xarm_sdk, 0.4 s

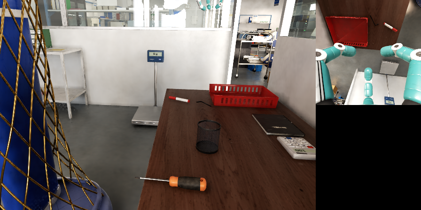R 761 316 504, 13 9 -99, -87 48 -7, 52, tips 0 -34 135, 29 17 135, -29 17 135. Camera 630 -849 427, -9 93 -35, 99 10 1
arm.set_servo_cartesian([761.4, 316.3, 504.4, -176.0, 7.9, -118.5])
arm.set_gripper_position(312)
arm.move_thumb(0.0, -34.2, 134.7)
arm.move_index(29.5, 17.0, 134.6)
arm.move_middle(-29.5, 16.9, 134.6)

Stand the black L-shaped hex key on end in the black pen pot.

arm.set_servo_cartesian([761.4, 317.1, 461.5, -176.0, 7.9, -118.6])
arm.set_gripper_position(313)
arm.move_thumb(0.0, -34.4, 134.8)
arm.move_index(29.6, 16.9, 134.5)
arm.move_middle(-29.6, 16.9, 134.5)
